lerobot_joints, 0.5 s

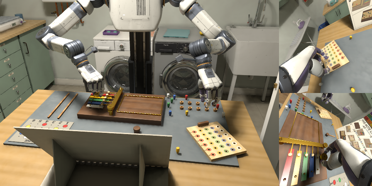R joints 37 46 -53 108 63 -58 -11, 494 -133 971, 1 0 -100, 52 85 0, 12, tips 14 28 124, 16 66 126, 6 45 63, -10 43 56, -22 42 51. L joints 23 46 -28 106 22 -81 54, 561 341 988, 0 0 -100, -91 -41 1, 12, tips 11 -26 124, 21 -72 125, 6 -34 78, -12 -67 121, -18 -33 68. Torso joints 840. Base. Camera 1417 181 1490, -87 -11 -48, -12 99 -2
{"right_j1.pos": 36.9, "right_j2.pos": 46.1, "right_j3.pos": -52.8, "right_j4.pos": 108.2, "right_j5.pos": 62.7, "right_j6.pos": -58.0, "right_j7.pos": -11.4, "right_grip.pos": 12, "right_thumb_x.pos": 13.9, "right_thumb_y.pos": 28.2, "right_thumb_z.pos": 124.1, "right_index_x.pos": 15.6, "right_index_y.pos": 65.7, "right_index_z.pos": 125.6, "right_middle_x.pos": 6.4, "right_middle_y.pos": 44.6, "right_middle_z.pos": 62.7, "right_ring_x.pos": -10.4, "right_ring_y.pos": 43.2, "right_ring_z.pos": 55.6, "right_little_x.pos": -21.9, "right_little_y.pos": 41.6, "right_little_z.pos": 51.0, "left_j1.pos": 23.5, "left_j2.pos": 46.0, "left_j3.pos": -27.7, "left_j4.pos": 105.9, "left_j5.pos": 22.2, "left_j6.pos": -81.0, "left_j7.pos": 54.4, "left_grip.pos": 12, "left_thumb_x.pos": 11.1, "left_thumb_y.pos": -26.1, "left_thumb_z.pos": 124.4, "left_index_x.pos": 21.1, "left_index_y.pos": -72.2, "left_index_z.pos": 125.2, "left_middle_x.pos": 5.8, "left_middle_y.pos": -33.5, "left_middle_z.pos": 78.0, "left_ring_x.pos": -12.4, "left_ring_y.pos": -66.5, "left_ring_z.pos": 121.2, "left_little_x.pos": -17.7, "left_little_y.pos": -32.7, "left_little_z.pos": 67.8, "t1.pos": 840.3, "forward.pos": 0.0, "left.pos": 0.0, "turn_left.pos": 0.0}

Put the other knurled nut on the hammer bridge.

{"right_j1.pos": 29.7, "right_j2.pos": 45.9, "right_j3.pos": -55.5, "right_j4.pos": 124.7, "right_j5.pos": 47.3, "right_j6.pos": -61.7, "right_j7.pos": 5.0, "right_grip.pos": 0, "right_thumb_x.pos": 15.3, "right_thumb_y.pos": 38.1, "right_thumb_z.pos": 121.4, "right_index_x.pos": 16.5, "right_index_y.pos": 55.5, "right_index_z.pos": 122.4, "right_middle_x.pos": 6.3, "right_middle_y.pos": 44.8, "right_middle_z.pos": 63.4, "right_ring_x.pos": -10.7, "right_ring_y.pos": 43.5, "right_ring_z.pos": 55.3, "right_little_x.pos": -21.4, "right_little_y.pos": 41.5, "right_little_z.pos": 51.0, "left_j1.pos": 23.5, "left_j2.pos": 46.1, "left_j3.pos": -27.7, "left_j4.pos": 106.0, "left_j5.pos": 22.2, "left_j6.pos": -81.1, "left_j7.pos": 54.4, "left_grip.pos": 12, "left_thumb_x.pos": 10.9, "left_thumb_y.pos": -26.3, "left_thumb_z.pos": 124.4, "left_index_x.pos": 21.1, "left_index_y.pos": -72.1, "left_index_z.pos": 125.1, "left_middle_x.pos": 5.8, "left_middle_y.pos": -33.5, "left_middle_z.pos": 77.9, "left_ring_x.pos": -12.2, "left_ring_y.pos": -66.2, "left_ring_z.pos": 120.6, "left_little_x.pos": -17.6, "left_little_y.pos": -32.7, "left_little_z.pos": 67.7, "t1.pos": 840.3, "forward.pos": 0.0, "left.pos": 0.0, "turn_left.pos": 0.0}
